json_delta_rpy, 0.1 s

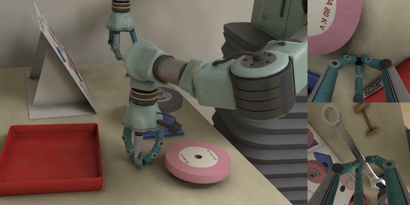R 488 -271 123, 0 0 -100, -64 77 0, 9, tips 0 -5 145, 24 12 146, -5 3 145. L 472 201 15, 0 0 -100, 32 95 0, 15, tips 0 16 146, 13 -7 146, -14 -7 147. Base. Camera 590 954 493, -17 -90 -40, -99 16 6

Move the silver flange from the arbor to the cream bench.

{"right": {"grip": 0.11}, "left": {"grip": 0.13, "thumb": {"thumb_x": 0.0, "thumb_y": 1.4, "thumb_z": -0.1}, "index": {"index_x": 1.3, "index_y": -1.1, "index_z": 0.1}, "middle": {"middle_x": -1.2, "middle_y": -1.0, "middle_z": -0.1}}}
